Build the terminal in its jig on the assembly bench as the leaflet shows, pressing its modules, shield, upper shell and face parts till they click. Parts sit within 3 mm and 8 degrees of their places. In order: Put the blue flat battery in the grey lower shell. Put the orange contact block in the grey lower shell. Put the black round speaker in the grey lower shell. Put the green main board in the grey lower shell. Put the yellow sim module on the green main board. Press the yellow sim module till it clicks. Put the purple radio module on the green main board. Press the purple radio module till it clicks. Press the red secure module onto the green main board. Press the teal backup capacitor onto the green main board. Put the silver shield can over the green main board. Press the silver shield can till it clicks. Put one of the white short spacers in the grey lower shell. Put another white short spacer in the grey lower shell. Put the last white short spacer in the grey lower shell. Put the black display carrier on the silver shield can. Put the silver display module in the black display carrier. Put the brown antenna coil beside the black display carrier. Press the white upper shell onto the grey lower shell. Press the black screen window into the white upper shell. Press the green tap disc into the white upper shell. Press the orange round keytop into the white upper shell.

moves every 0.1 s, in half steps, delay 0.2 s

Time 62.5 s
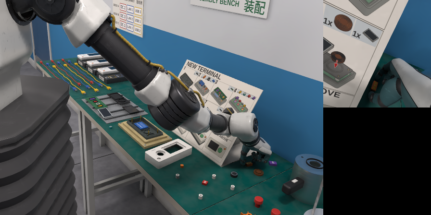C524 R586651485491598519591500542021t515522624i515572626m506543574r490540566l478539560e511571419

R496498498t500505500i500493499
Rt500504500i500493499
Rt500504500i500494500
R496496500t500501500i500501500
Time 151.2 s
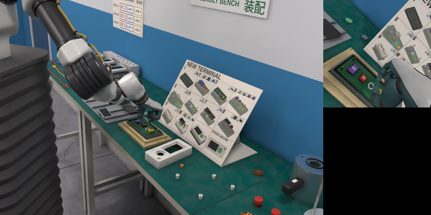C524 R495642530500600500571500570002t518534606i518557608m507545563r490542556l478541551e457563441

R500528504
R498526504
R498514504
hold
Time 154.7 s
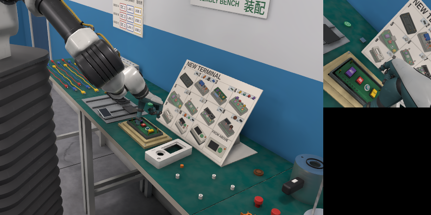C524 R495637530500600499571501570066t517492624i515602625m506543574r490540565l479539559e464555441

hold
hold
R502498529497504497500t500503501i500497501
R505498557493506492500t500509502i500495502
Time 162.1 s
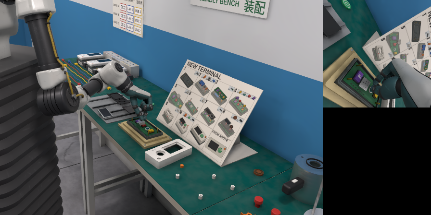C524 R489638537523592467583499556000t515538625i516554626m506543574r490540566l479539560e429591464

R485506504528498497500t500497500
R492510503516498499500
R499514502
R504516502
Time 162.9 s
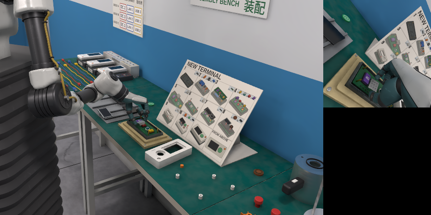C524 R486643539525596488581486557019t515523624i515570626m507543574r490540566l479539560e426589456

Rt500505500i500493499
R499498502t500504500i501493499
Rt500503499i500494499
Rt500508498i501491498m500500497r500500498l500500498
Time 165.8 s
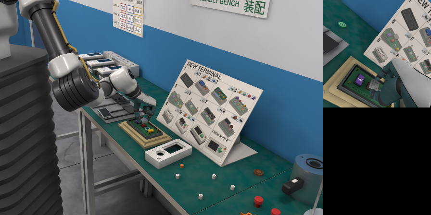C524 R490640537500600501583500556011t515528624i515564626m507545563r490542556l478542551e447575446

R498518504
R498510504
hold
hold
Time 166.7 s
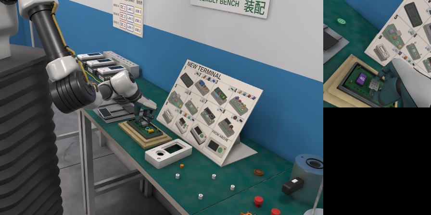C524 R490644537500600500583500555011t515528624i515564626m507545563r490542556l478542551e444578448

hold
hold
R500506500
hold
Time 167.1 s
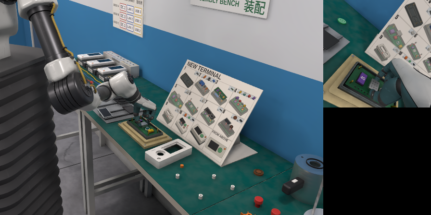C524 R490645537501600500583499555012t515527624i515563626m507545563r490542556l478542551e443579449

hold
R498500499t500506499i501494499
R498496499t500501500i500501500
R500494500t500498500i500502500
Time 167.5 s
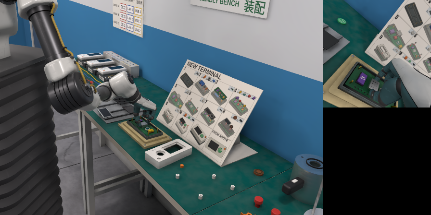C524 R490645537501600500583499555012t515527624i515563626m507545563r490542556l478542551e443579449

R499490502t500496500i500504500
R497482501t500495500i500506500m500500502r500499502l500499501
R497478503m500497504r501497503l501497503
R497484501t500499500m500498508r500499506l500499504
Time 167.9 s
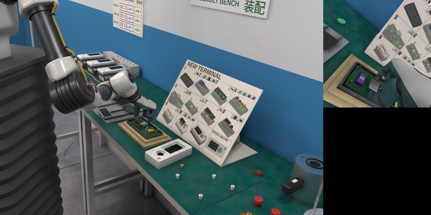C524 R490644537500600500584500555017t515524624i515567626m507545563r490542556l478542551e444578448

Rt500501500m500499507l500499503
Rm499501506r500500504l500501504
Rt500506500i500493500m499501504r500500505l501499505
hold
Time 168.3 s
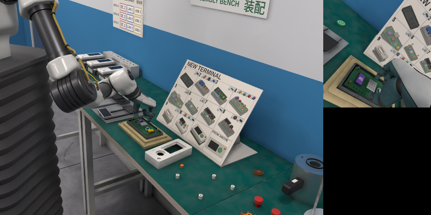C524 R490642536500600500584500555020t515522624i515571626m507543571r490540562l478540555e446577447

Rt500505500i500492499
Rt500505500i501492499
Rt500504500
Rt500504500i500495500
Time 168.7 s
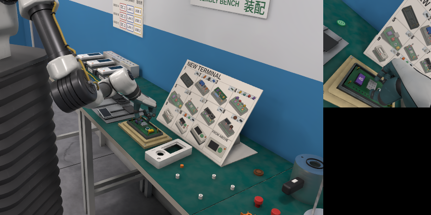C524 R490642537500600500584500555010t515528624i515563626m506543574r490540566l479539559e446577447

Rt500505500i500496500
Rt500505500i500496500
Rt500505500i501495500
Rt500505500i501496500
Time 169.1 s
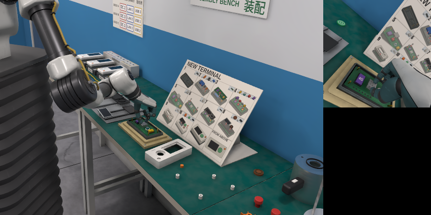C524 R490642537500600500584500555002t515534625i516557625m506543574r490540566l479539560e446577447

Rt500505500i501496500
Rt500505500i500497500
Rt500502499
R498500504t500508497i501492497m500500499r500500499l500500499
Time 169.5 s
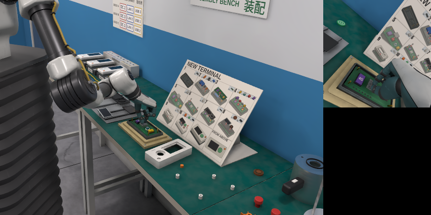C524 R490642537500600500584500555000t515539625i517553626m506543574r490540566l479539560e446577447

R497506501t501513495i502486495m500500497r500500497l500500497
R497510501t502516495i503484494l501500497
R497512501m500500497r500500497
R499510502500500500500t502515495m500500497r500500497l501501497
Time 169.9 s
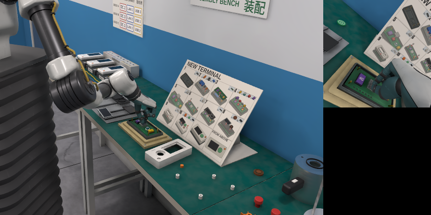C524 R490642537500600500583500555000t515541624i517551625m506543572r490540564l479539558e445577448

Rt501507498i500495498m501500497r500500497
Rt502505499i500496499r500501498l500501499
Rt502504499i500498499m500500501r500501501l500500501
R499512497t502504500i500499500m500500503r500500503l500499503
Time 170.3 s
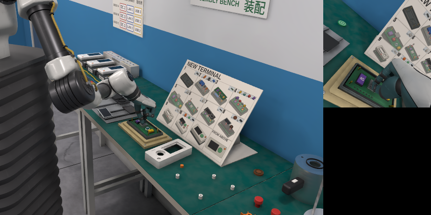C524 R489642537501600501583499555000t513541624i517550625m506543568r490540561l479540554e445578448

Rt502505499i500498499m500500504l500499503
Rt502506499i500496499m500500503r500500502
Rt503512496i502489496m500500499r500501499l500501499
Rt502510497i501492497m500500497r500501498
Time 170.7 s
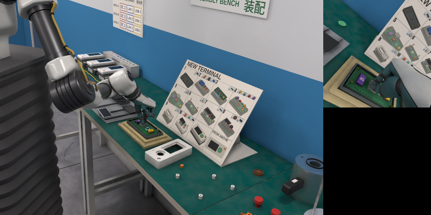C524 R489642537500600501583499556000t513541625i517552626m507543572r490540564l479539557e445578448

Rt503513496i502489496r500500497l500500498
Rt503514495i502487495m500500497r500500497l500500498
Rt503515495i502486495m500500497l500501498
Rt503513495i502487495m500500497r500500497l501501498
Rt503512496i502489496m500500497r500501498l500501498
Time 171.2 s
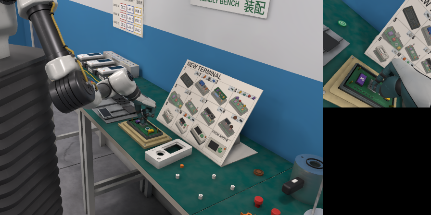C524 R489642537500600501583499555000t513542625i517551626m507543569r490541561l478540555e445578448

Rt503511496i502490496m500501498
Rt503512496i502489496m500501499r499501499
Rt503513495i502487495
R501510498t503514495
R501500498t503509497i502492497m500500503r500500502l501500501
R501490498t502500499i500501499m500500506r500500504l501498503
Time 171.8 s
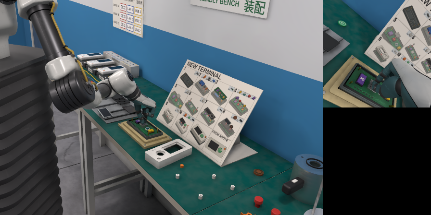C524 R489642537500600501583499555000t513542625i517551626m507544565r490542558l478541553e445578448

R503472499t502494500i499510501m500500506r500499503l501498506
R510460498t501494500i498507500m500500506r500497504
R534468487t501490500i499509500m500499504r500498504l500500504
R558484478t500493500m500500502r500500504l500500502
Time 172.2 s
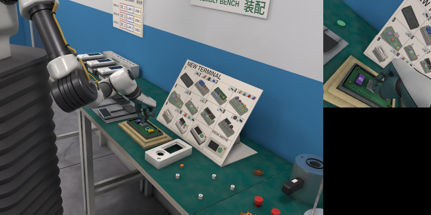C524 R490640537500600500583500555000t514540624i517554625m507544570r490541561l479539556e447576447

R558494478t500492500i499507500m500500501r500500502
R544498485r500501501
R522498495t500497500
Ri500501500
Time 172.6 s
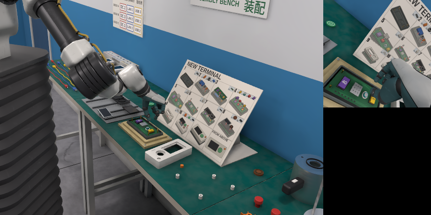C524 R500636533500600500583500555008t515531624i515563625m507544574r490540566l479539560e461563444

hold
hold
hold
B498499500
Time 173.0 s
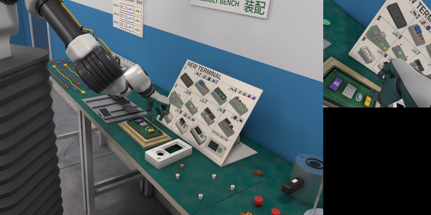C524 R503636532500600500583500555012t515528624i515566626m507544574r490540566l479539560e463560444

B493496500
B486493500
B479490501
B473486501
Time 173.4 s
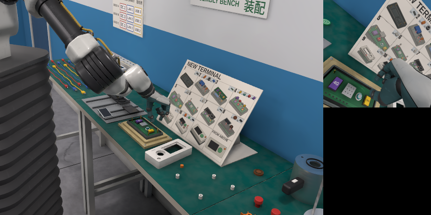C524 R503636531500600500583500555012t515528624i515566626m507544574r490540566l479539560e464560443

B468483501
B464482500
B461480501
B459479501
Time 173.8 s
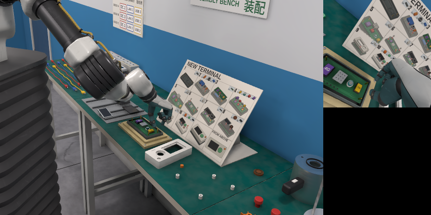C524 R505637519500600500583500555012t515528624i515566626m507544574r490540566l479539560e466560431

B459479501
B459479501
B462480501
B465482501
